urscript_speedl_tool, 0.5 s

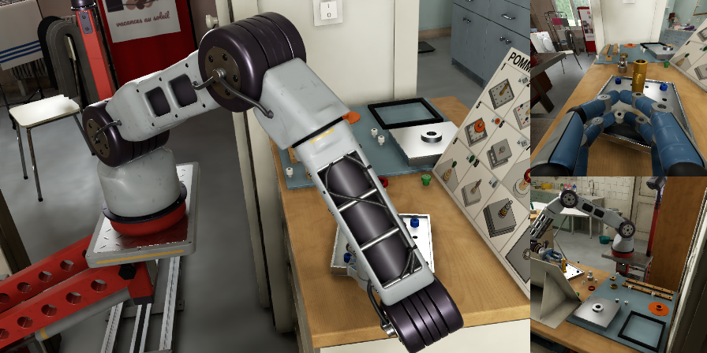R 119 554 719, -8 30 95, 100 1 9, 0, tips 18 -5 146, 18 8 146, -18 15 147, -18 -13 147. Base. Camera 600, -5 48 87, 99 11 0

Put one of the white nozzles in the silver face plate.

speedl(in_tool([-0.006, 0.000, 0.001, 0.00, 0.00, 0.00]), a=5)
rq_move(255)
set_thumb([0.000, 0.000, 0.000])
set_index([0.000, 0.000, 0.000])
set_middle([0.000, 0.000, 0.000])
set_ring([0.000, 0.000, 0.000])
set_base([0.000, 0.000, 0.000])
